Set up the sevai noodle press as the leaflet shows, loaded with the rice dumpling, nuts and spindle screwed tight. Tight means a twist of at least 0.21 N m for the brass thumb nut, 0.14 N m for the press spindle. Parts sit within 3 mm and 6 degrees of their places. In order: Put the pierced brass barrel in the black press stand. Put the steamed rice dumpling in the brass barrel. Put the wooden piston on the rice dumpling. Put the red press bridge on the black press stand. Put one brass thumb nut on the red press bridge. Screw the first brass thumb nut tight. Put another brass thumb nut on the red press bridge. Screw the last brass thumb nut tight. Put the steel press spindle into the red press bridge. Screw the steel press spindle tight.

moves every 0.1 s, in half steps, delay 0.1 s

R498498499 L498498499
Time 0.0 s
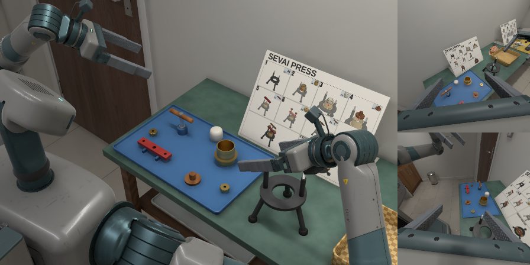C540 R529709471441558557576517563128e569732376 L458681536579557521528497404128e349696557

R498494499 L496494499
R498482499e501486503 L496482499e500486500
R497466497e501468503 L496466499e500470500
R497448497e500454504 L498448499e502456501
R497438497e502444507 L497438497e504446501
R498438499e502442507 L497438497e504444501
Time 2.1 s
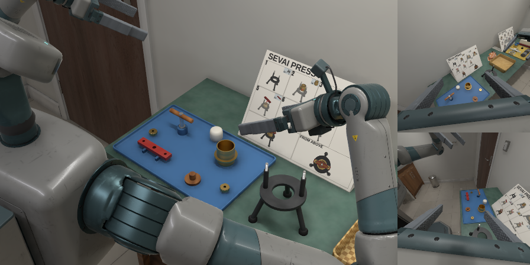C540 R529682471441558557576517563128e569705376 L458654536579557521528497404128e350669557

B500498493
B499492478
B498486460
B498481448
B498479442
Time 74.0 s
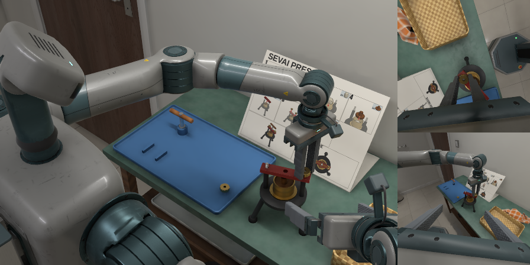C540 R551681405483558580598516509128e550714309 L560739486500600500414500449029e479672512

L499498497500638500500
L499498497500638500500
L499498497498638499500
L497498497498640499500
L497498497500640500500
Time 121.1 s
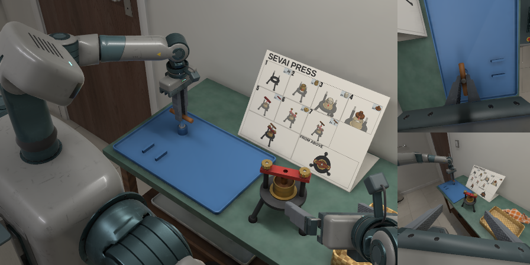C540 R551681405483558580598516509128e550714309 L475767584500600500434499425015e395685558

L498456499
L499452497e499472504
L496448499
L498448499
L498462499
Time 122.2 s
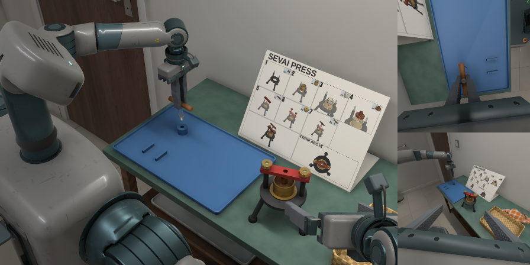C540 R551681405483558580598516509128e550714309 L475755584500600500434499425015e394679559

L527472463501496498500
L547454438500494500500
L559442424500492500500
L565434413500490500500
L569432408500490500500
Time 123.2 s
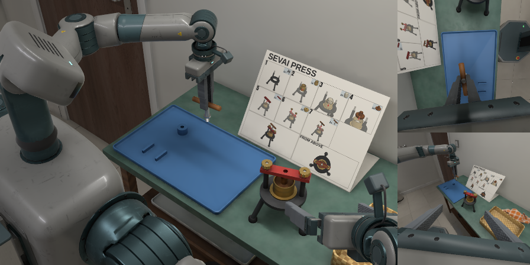C540 R551681405483558580598516509128e550714309 L499733554500600500443500418015e412671557

L569432408500488500500
L569432408500488500500
L569432408500490500500
L569434406500490500500e589458463
L569440406500490500500
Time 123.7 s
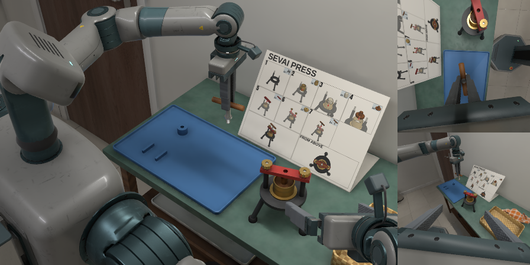C540 R551681405483558580598516509128e550714309 L514719534500600500450500414015e429665552

L573450403500490500500
L573462401499490497500
L573480403499490497500
L569496406499488497500
L565512413500490500500
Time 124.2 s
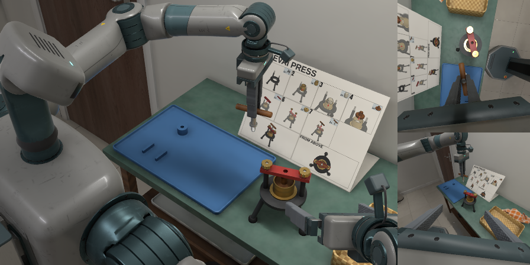C540 R551681405483558580598517509128e550714309 L530711513500600500457500410015e449658542

L563524417500490500500
L560536420501490498500
L557544423501490498500
L549544433501492498500
L540538445
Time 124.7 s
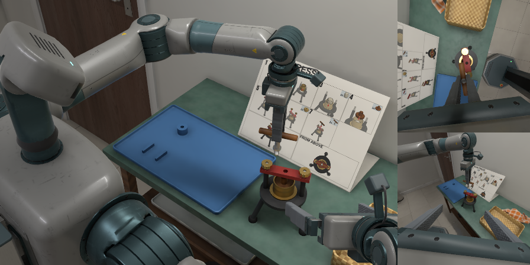C540 R551681405483558580598516509128e550714309 L544718496500600500464500407015e464660530

L523522466
L511510483499498497500
hold
L496498499
L496496500500500500500
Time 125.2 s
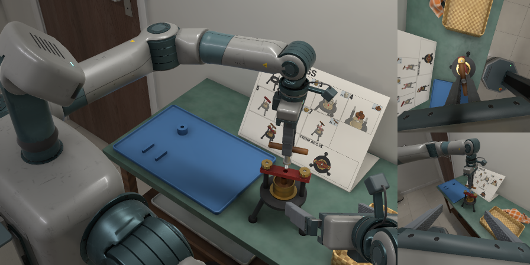C540 R551681405483558580598516509128e550714309 L548722490500600500466500406015e470663524

hold
L496502500
L496512500
L495520502
R496498500 L495522502
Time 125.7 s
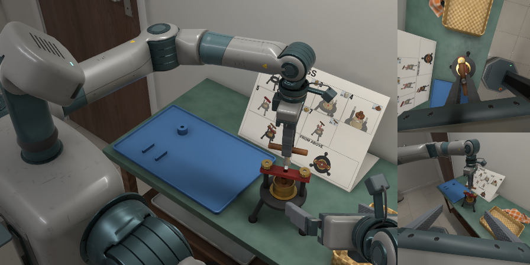C540 R551681405483558580598517509128e550714309 L548724490500600500465500406015e470663524

L496520500
L496520499
L496516499
hold
L496502500500524500500
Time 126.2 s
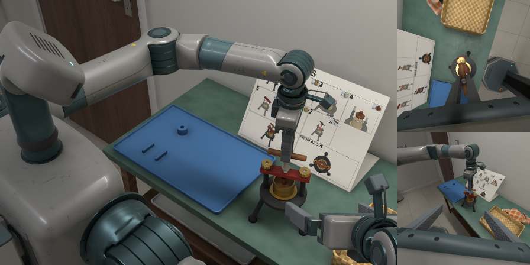C540 R551681405483558580598516509128e550714309 L548728490500600500466500406015e470666524

L496500499500568500500
L496500499500608500500
L496500499500632500500
L496500499500638500500
L496500499500640500500
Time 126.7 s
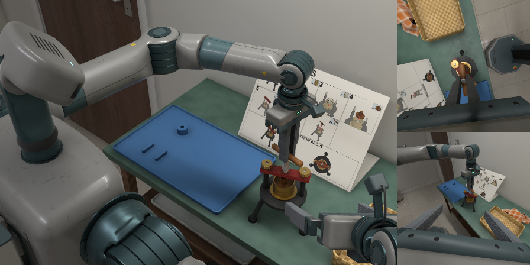C540 R551681405483558580598516509128e550714309 L548728490500600500417500444015e470666524

L496500499500640500500
L494500498500640500500
L494500498500640500500
L494500498500640500500
L494500498500616500500
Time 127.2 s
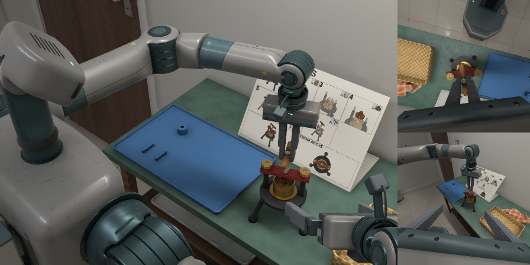C540 R551681405483558580598517509128e550714309 L548729490500600500410500543015e470665524

L494500498500572500500
hold
hold
hold
hold
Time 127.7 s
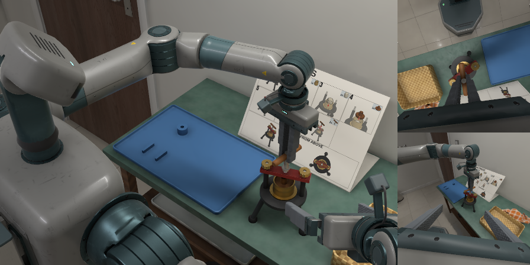C540 R551681405483558580598517509128e550714309 L548729490500600500435500576015e470665524

L494500498500498500540
L494500498500498500540
L496500500500500500540
L497498501500500500535
hold
hold
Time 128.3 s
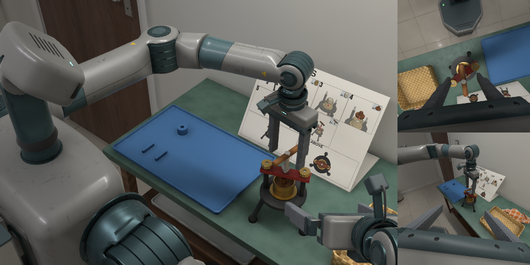C540 R551681405483558580598516509128e550714309 L548729490500600500435500576090e470665524

L492498499
L474496495500492500500
L452496492500484500500
L432496500500476500500
L421496511500472500500
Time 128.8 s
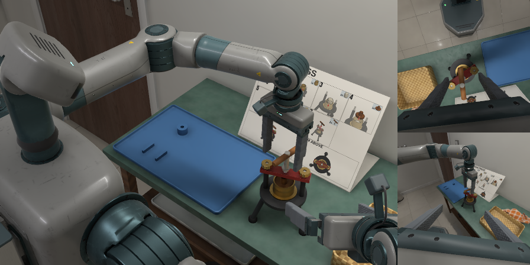C540 R551681405483558580598517509128e550714309 L543729489500600500431500572090e468665526

L424498521500470500500
L434498529500468500500
L452500537499466502500
L468500546499466502500
L491500548499466502500
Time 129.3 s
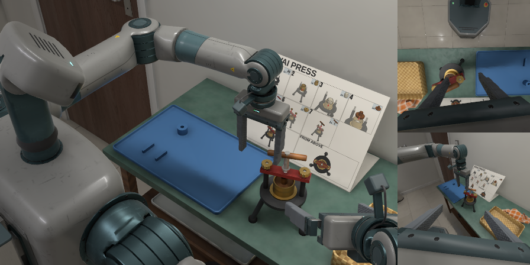C540 R551681405483557580598516509128e550714309 L530729494500600500416500554090e457666536

L511500545500468500500
L530498533500468500500
L545498517500468500500
L552498494500466500500
L552500475501466498500
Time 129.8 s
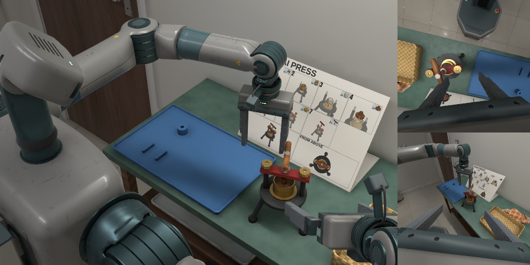C540 R551681405483558580598516509128e550714309 L535729502499600500405500532090e456666537

L545500455501466498500
L535500441501468498500
L516498429501468498500
L498498425501468498500
L476498427500468500500
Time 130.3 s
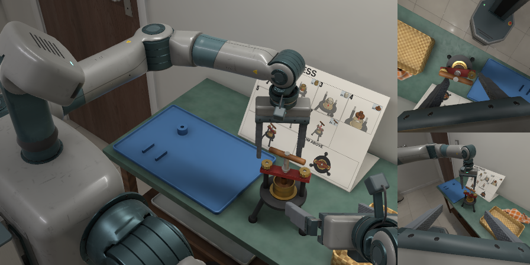C540 R551681405483558580598517509128e550714309 L543729491500600500400500507090e466666528

L459498438500468500500
L445500454498468499500
L440500473498468499500
L438500494497468501500
L446498514499468502500
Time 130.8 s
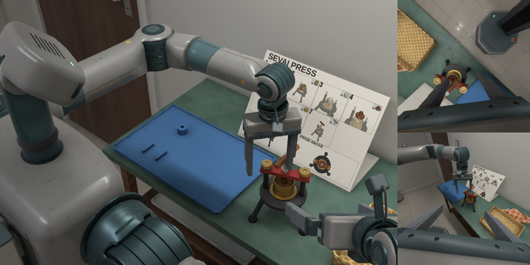C540 R551681405483558580598517509128e550714309 L534729480501600500401501483090e465666529

L461498530499468502500
L476500540500466500500
L498500546500466500500
L517500545500466500500
L540498536500468500500
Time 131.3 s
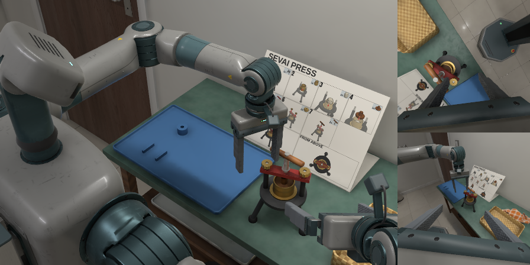C540 R551681405483558580598516509128e550714309 L529730487500600500409500460090e459667535

L554498522500468500500
L565498503500468500500
L566500482501466498500
L560500460501466498500
L550500446501468498500
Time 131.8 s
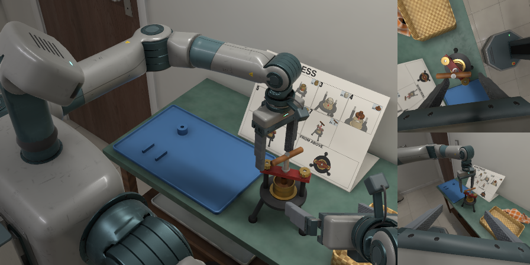C540 R551681405483558580598516509128e550714309 L542730489499600500421499438090e465667529

L531498435501468498500
L513498430501468498500
L493498433501468498500
L476498440501468498500
L459498455500468500500
